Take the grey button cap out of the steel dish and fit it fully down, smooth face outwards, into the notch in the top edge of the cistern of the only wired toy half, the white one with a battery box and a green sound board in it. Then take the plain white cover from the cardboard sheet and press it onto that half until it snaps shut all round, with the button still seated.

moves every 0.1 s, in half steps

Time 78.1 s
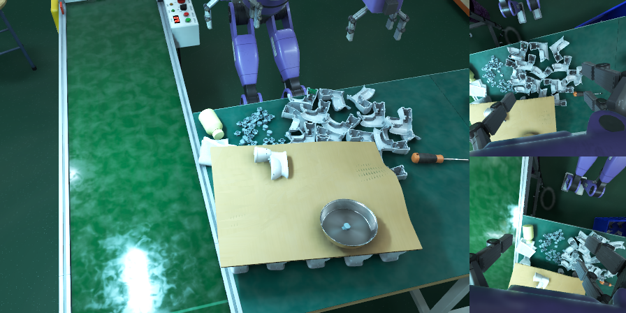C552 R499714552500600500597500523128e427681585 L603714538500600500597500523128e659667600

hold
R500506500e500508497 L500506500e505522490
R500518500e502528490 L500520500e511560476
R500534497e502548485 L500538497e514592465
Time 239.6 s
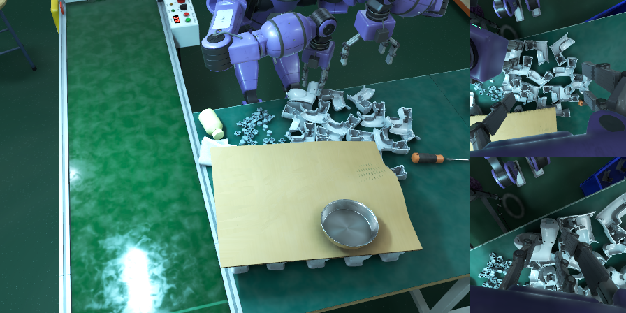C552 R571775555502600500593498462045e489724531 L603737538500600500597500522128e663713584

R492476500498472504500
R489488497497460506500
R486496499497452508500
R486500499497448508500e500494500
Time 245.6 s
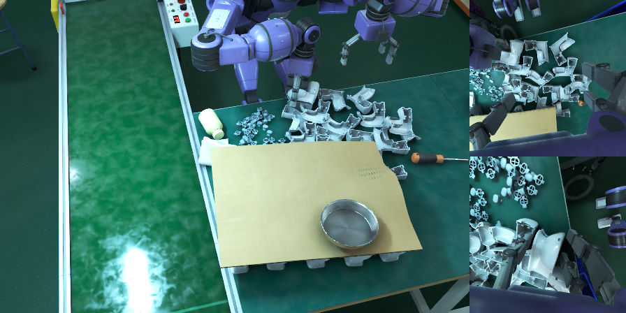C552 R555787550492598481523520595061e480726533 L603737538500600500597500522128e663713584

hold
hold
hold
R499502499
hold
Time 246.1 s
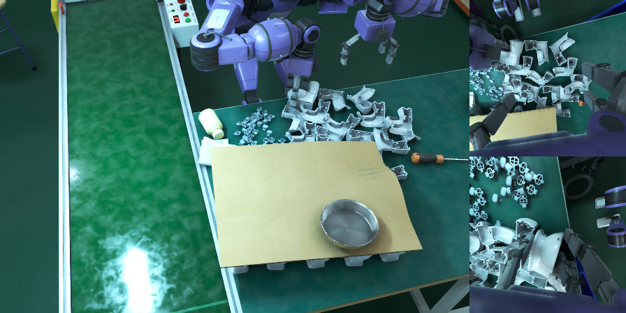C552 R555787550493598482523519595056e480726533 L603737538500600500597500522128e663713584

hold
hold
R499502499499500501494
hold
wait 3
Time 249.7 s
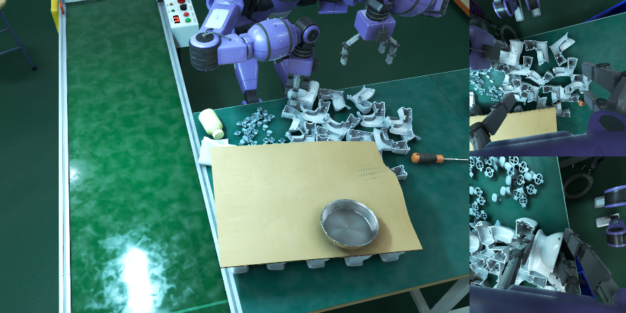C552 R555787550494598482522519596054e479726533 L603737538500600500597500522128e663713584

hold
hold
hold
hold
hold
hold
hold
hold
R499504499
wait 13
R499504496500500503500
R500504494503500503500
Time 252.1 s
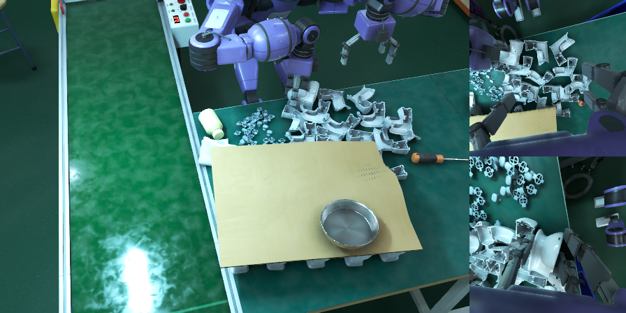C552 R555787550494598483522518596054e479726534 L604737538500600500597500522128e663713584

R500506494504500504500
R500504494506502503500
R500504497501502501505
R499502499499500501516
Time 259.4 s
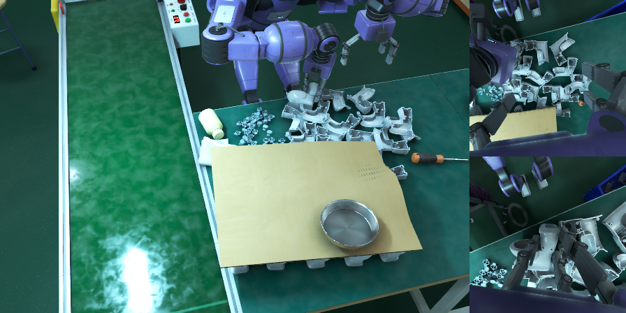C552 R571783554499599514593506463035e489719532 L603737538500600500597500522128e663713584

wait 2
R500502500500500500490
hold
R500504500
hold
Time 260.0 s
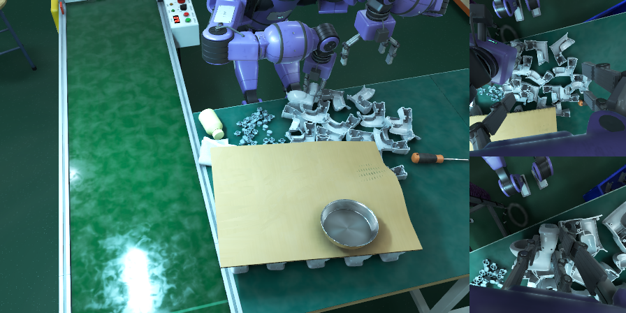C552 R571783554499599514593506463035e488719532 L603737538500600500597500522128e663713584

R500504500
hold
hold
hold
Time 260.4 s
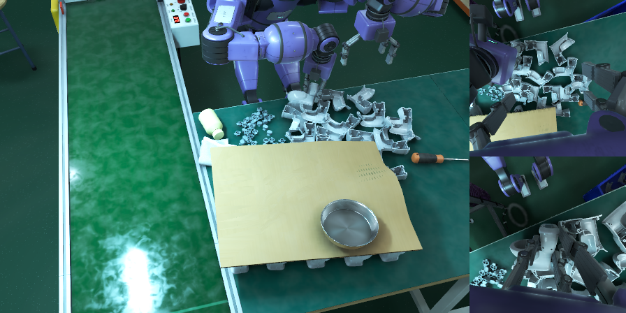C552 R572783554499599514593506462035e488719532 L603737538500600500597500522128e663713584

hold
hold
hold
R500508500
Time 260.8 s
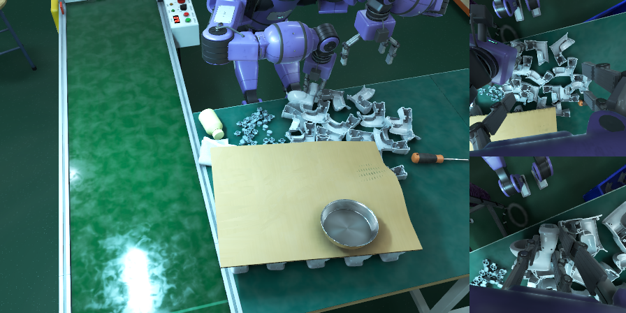C552 R572783554500599514593506462035e488719532 L603737538500600500597500522128e663713584

hold
R500510500
R500512500503500500500
R500514500
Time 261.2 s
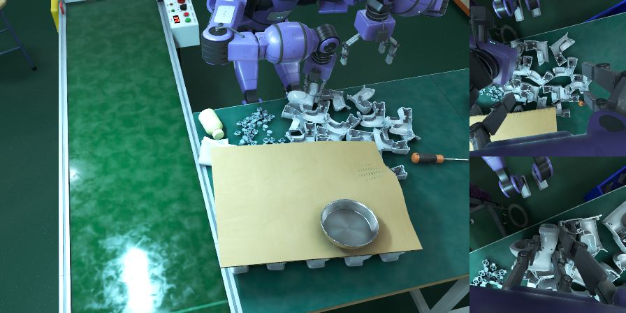C552 R572783554499599515592506462035e489720532 L603737538500600500597500522128e663713584

R499516501
hold
hold
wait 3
R500518500
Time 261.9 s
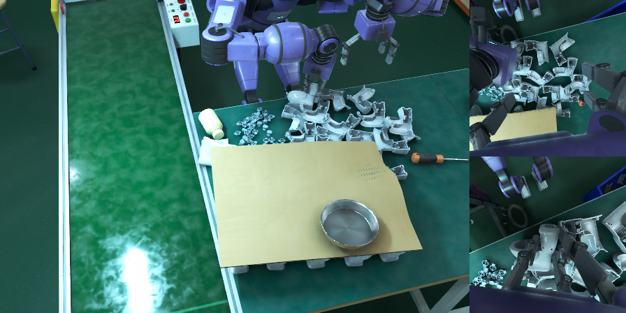C552 R572783554500599515592506462035e488720532 L603737538500600500597500522128e663713584

R500520500501500501500
R500522500503500500500
R500522500503500500500
R500524500
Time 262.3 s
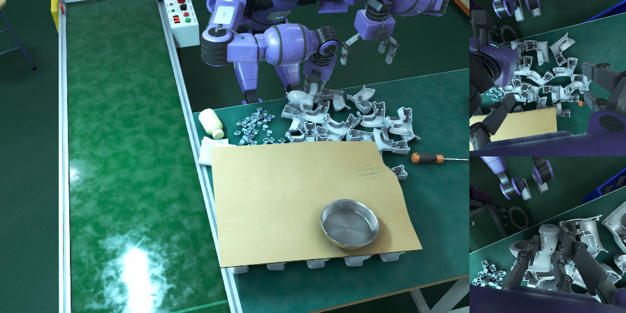C552 R572783554499598518592507462035e488721532 L603737538500600500597500522128e663713584

hold
hold
R500526500500500500500
R500528500501500499500
hold
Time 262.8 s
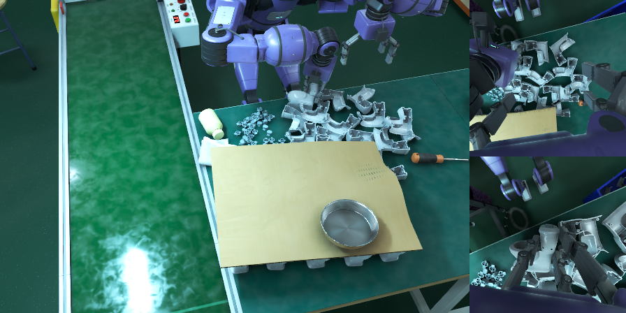C552 R572784554500598519592507463035e488721532 L603737538500600500597500522128e663713584

R499530501500500500500
hold
hold
R500522500
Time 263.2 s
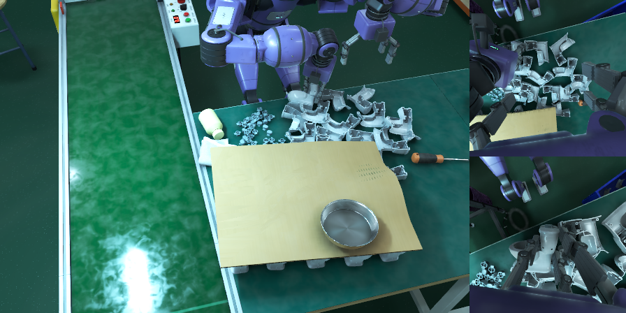C552 R572784554500598520593507463035e488721532 L603737538500600500597500522128e663713584

R500516500
R500510500
R500506500
R500502500
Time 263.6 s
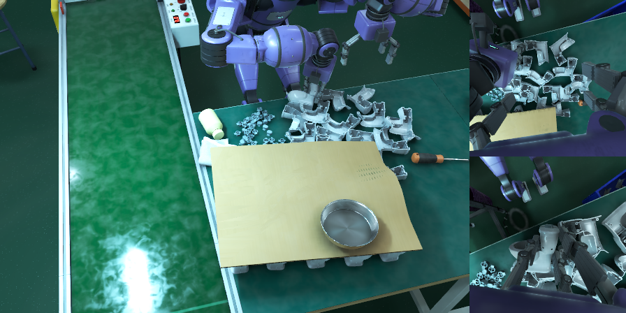C552 R572784554500598520592507463035e488721532 L603737538500600500597500522128e663713584

R499498499
R500496497500500500500
R501496499
R500496500
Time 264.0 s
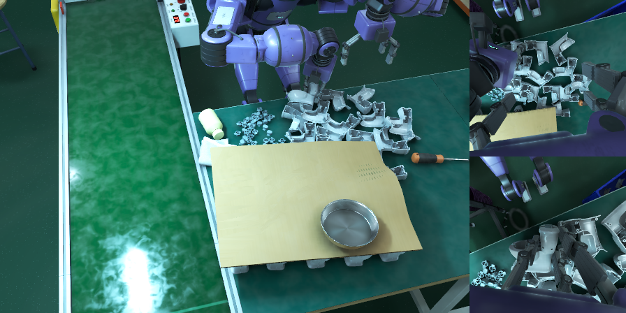C552 R572783554500598520592508463035e488721532 L603737538500600500597500522128e663713584

R500498500
hold
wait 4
R500500500500498500500
hold
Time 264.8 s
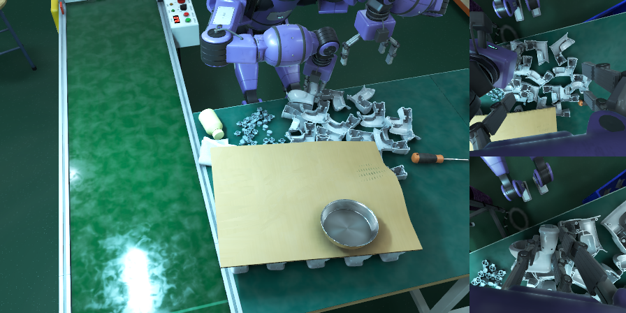C552 R572783554500598520593507463035e488721532 L603737538500600500597500522128e663713584

R499500501499498499500
hold
R500498500
hold
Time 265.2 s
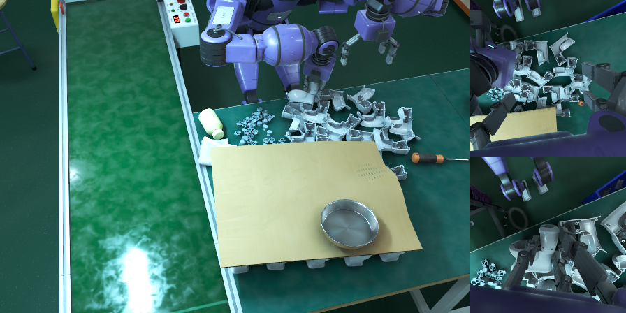C552 R571782554501598519593507464035e487721532 L603737538500600500597500522128e663713584

hold
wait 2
R500502500
R500504500
hold
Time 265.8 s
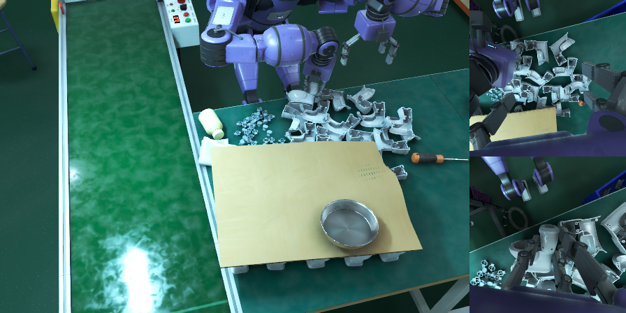C552 R572783554500598519593507464035e487721532 L603737538500600500597500522128e663713584

R500502500
R500502500
hold
R500502500
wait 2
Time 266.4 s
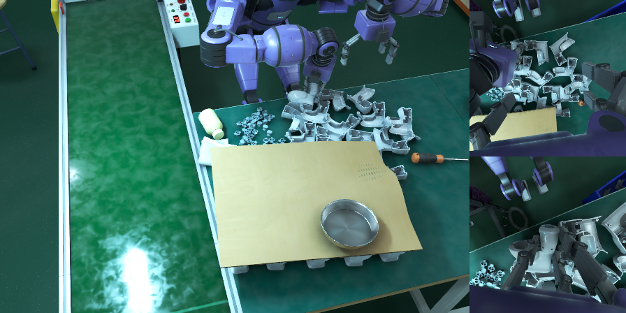C552 R572783554500598519593507464035e487721532 L603737538500600500597500522128e663713584

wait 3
R500502500
R499504501
hold
R500506500
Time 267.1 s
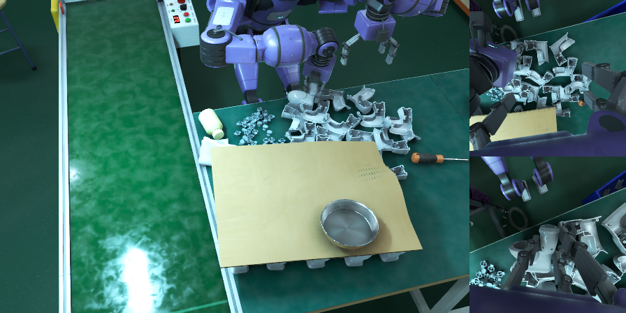C552 R571783554501598519593506464035e487722532 L603737538500600500597500522128e663713584

hold
hold
hold
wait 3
R499510501
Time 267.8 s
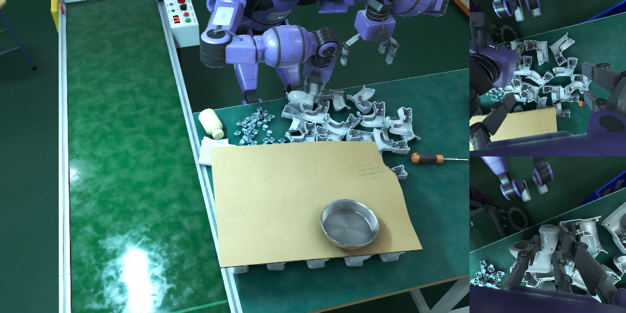C552 R572784554501598520593507464035e487722532 L603737538500600500597500522128e663713584

R499512501
R500516500500500500500
R500520500
R500522500500500500500
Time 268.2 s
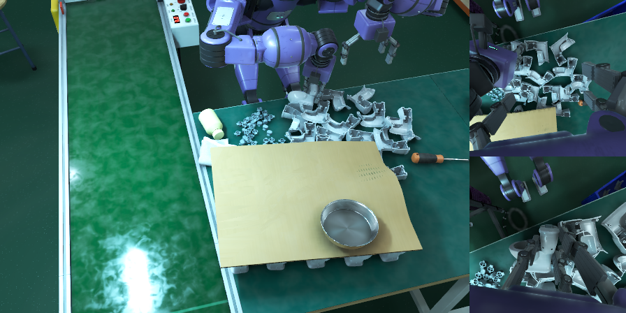C552 R572784554501598520593506464035e487722532 L603737538500600500597500522128e663713584

R499526501
R499528501501500499500
R499532501
hold
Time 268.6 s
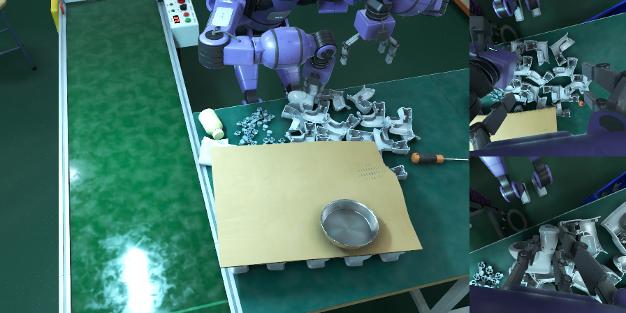C552 R571784554502597522593506464035e486723532 L603737538500600500597500522128e663713584

R499532501499500501500
R499532501499500501500
hold
hold
R499530501499500501500
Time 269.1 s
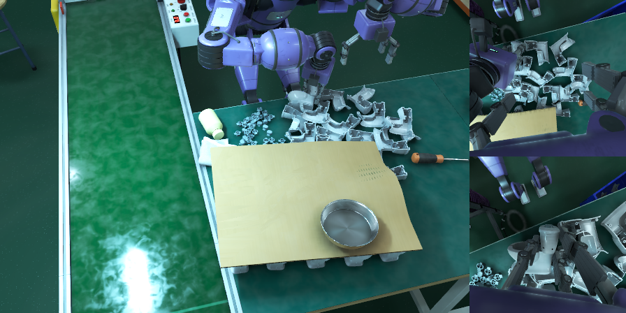C552 R572785554503597523593506464035e486724532 L603737538500600500597500522128e663713584

R499532501
R499532501497500500500
R499534501497500500500
hold
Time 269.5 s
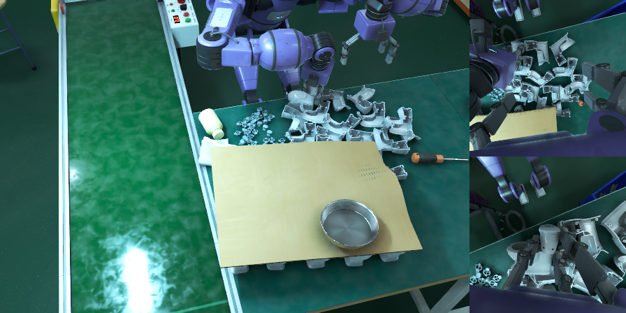C552 R571785553505597523593504463036e485724532 L603737538500600500597500522128e663713584

hold
hold
R498526504500500500500
R498526504499500499500
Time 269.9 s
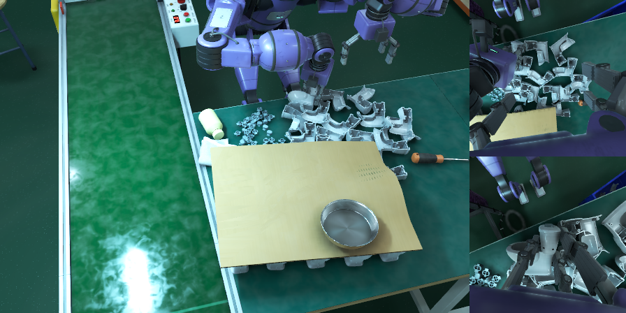C552 R571786553505597523593504463035e484725532 L603737538500600500597500522128e663713584

R498528504499500499500e497504500
hold
hold
hold
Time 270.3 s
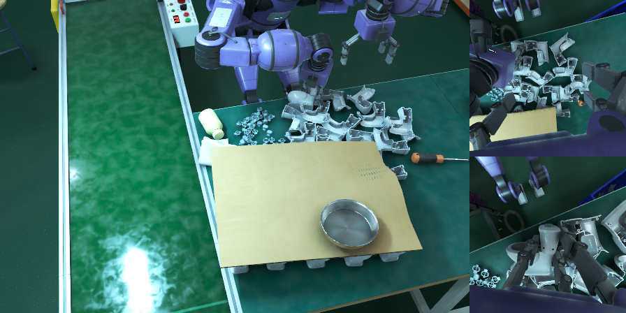C552 R571786553506597523593503463035e483724533 L603737538500600500597500522128e663714584

hold
R500520503500500500500
R499514501
R500506500
R499500499499500501515
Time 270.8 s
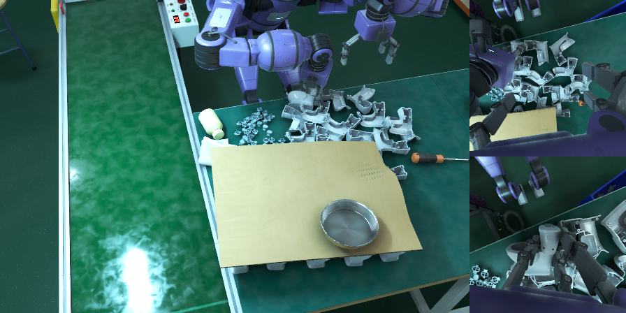C552 R571786553506597523593503463035e483724533 L603737538500600500597500522128e663714584

R500498497
hold
R500500500
hold
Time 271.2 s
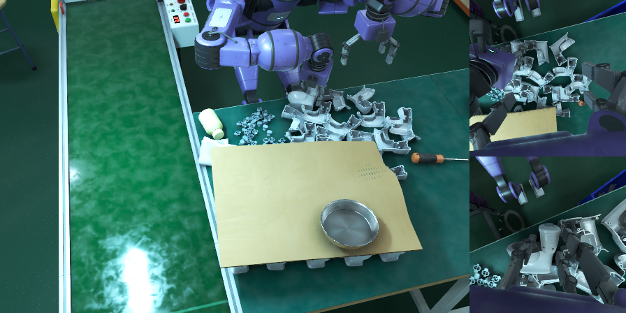C552 R571786553506597523593503463050e483724533 L603737538500600500597500522128e662713584

hold
R500498500
R501492499
R500484497
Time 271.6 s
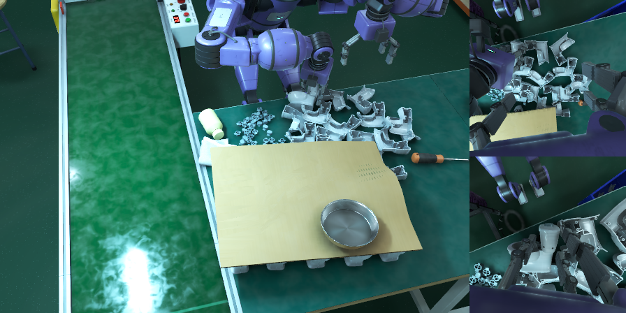C552 R571784553506597523593503463050e483723533 L603737538500600500597500522128e662713584

R499474496496500501500
R497464494491500505500
R493466490490498507500
R487474485490498507484
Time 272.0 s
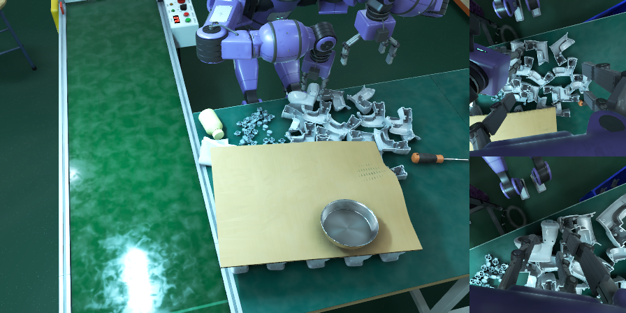C552 R570777551503599517593504464050e484719533 L604737538500600500597500522128e662713584

R477486481491500505500
R471496480
R474500483
R484502488
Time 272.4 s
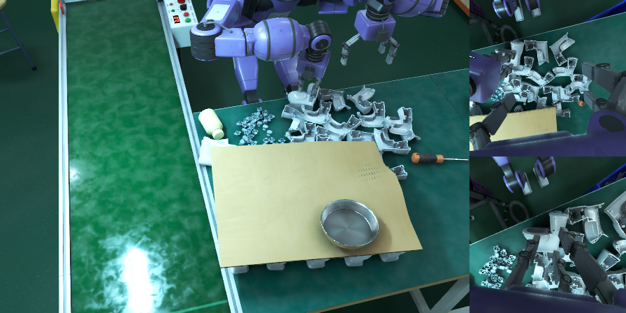C552 R565776547501599514593504463034e480717534 L603737538500600500597500522128e663714584

hold
hold
hold
hold
hold
R500500500
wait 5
R501506501500498500500
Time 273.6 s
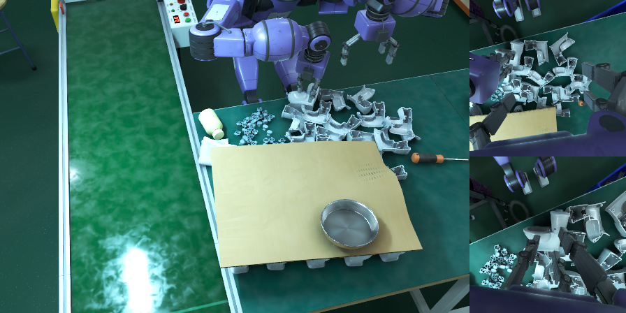C552 R564776547501599514593504463034e479717535 L603737538500600500597500522128e662714584

R501512501501498501500e504500499
R501512501e504500499
R501508501
R499508501
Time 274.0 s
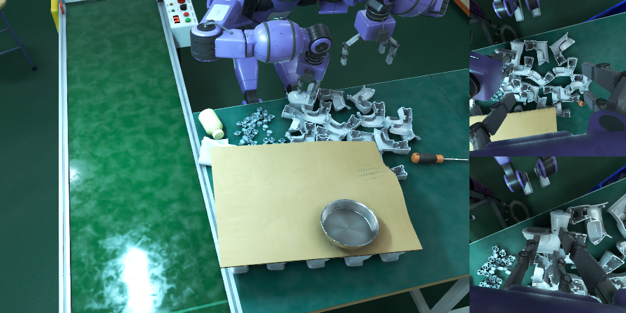C552 R565778547500599515593505464034e480718534 L603737538500600500597500522128e663713584

R500508500
R500506500
R500506500
R500508500
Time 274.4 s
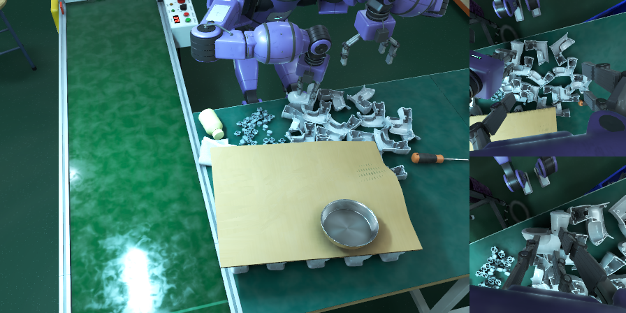C552 R565780547500599514593505464034e480719534 L603737538500600500597500522128e663713584

R499510501
hold
hold
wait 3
R499512501500500500500
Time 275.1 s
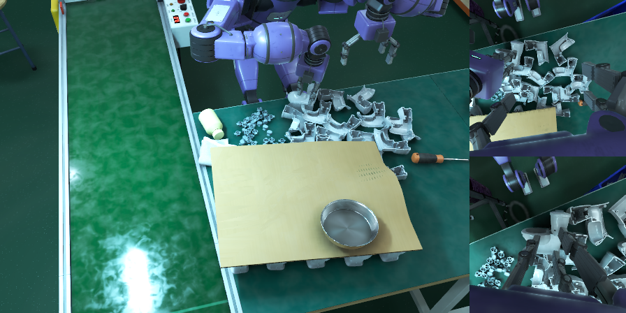C552 R565780547501599515593505464034e480719534 L603737538500600500597500522128e663713584

R499516501499500499500
R499518501
R500522500499500499500
R500524500
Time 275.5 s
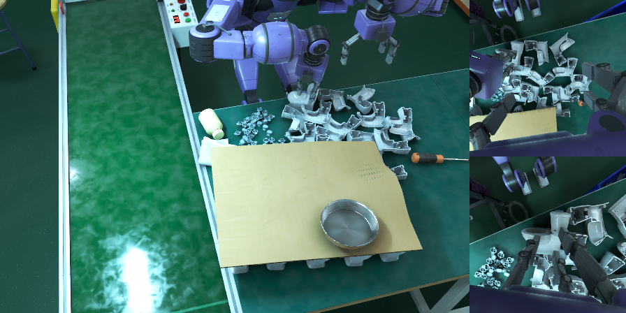C552 R565780547502599515593504464034e479719534 L603737538500600500597500522128e663713584

R500526500
hold
hold
hold
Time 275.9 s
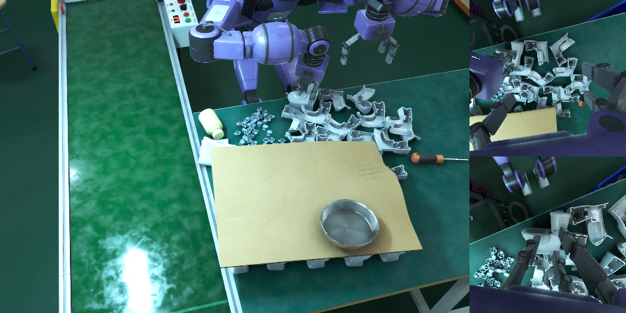C552 R565780547502599515593504464034e479719534 L603737538500600500597500522128e663713584

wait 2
R500518500
R500512500
R500504500
R500496500497500500500
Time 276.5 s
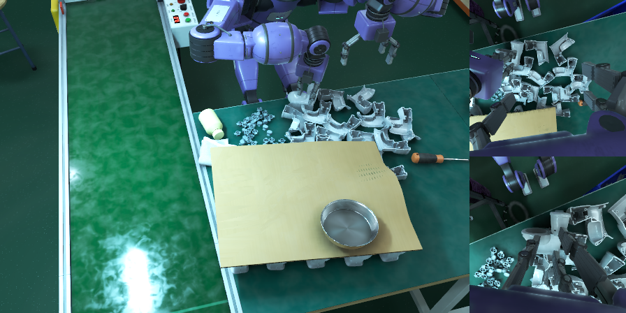C552 R565780547501599515593504464034e479719534 L604737538500600500597500522128e663714584

R499490501
R499482501
R500472506
R501464513500500500526e501476504
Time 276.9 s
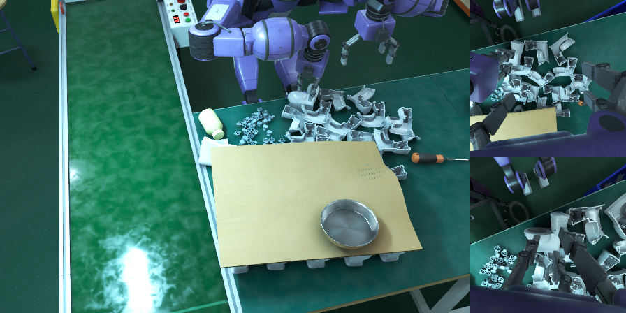C552 R564775548502599514593504464034e479717535 L603737538500600500597500522128e662713584

R502460528e504472504
R499460544e504472507
R499464552
R501466551
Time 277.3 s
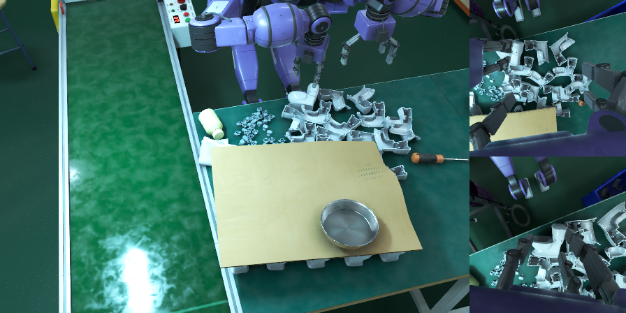C552 R564766558502599514593504464060e480711536 L603737538500600500597500522128e662713584

R500476541
R500484527
R499494511
hold
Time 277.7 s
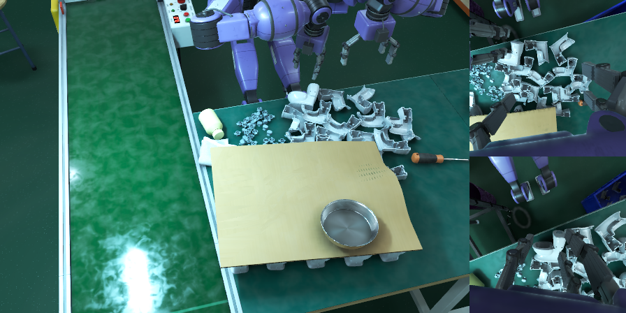C552 R564763563501599514593504464060e481709536 L603737538500600500597500522128e662713584

R500500500
hold
hold
hold
